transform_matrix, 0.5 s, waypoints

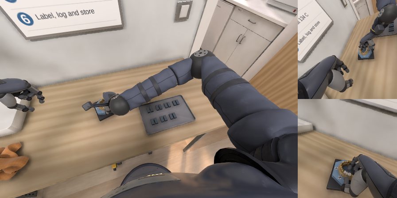R 478 113 42, 8 38 -92, 99 4 10, 12, tips 17 27 106, 18 64 108, 7 44 69, -10 41 60, -22 40 55. L 441 311 203, 0 0 -100, -77 64 0, 11, tips 15 -29 124, 15 -66 126, 6 -43 74, -10 -40 66, -21 -39 59. Base. Camera 121 -18 551, 56 -15 -81, -26 -97 0
right matrix: -0.073 0.994 0.081 0.478 0.925 0.037 0.379 0.113 0.374 0.102 -0.922 0.042; gripper: 0.012; thumb: 0.017 0.027 0.106; index: 0.018 0.064 0.108; middle: 0.007 0.044 0.069; ring: -0.010 0.041 0.060; little: -0.022 0.040 0.055
left matrix: -0.644 -0.765 0.004 0.441 -0.765 0.644 0.003 0.311 -0.005 -0.001 -1.000 0.203; gripper: 0.011; thumb: 0.015 -0.029 0.124; index: 0.015 -0.066 0.126; middle: 0.006 -0.043 0.074; ring: -0.010 -0.040 0.066; little: -0.021 -0.039 0.059
base: 0.000 0.000 0.000

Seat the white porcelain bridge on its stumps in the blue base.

right matrix: -0.074 0.994 0.082 0.479 0.924 0.037 0.380 0.113 0.375 0.103 -0.921 0.047; gripper: 0.009; thumb: 0.017 0.030 0.106; middle: 0.007 0.044 0.074; ring: -0.010 0.040 0.064; little: -0.021 0.039 0.059
left thumb: 0.015 -0.028 0.124; index: 0.015 -0.066 0.125; middle: 0.006 -0.044 0.074
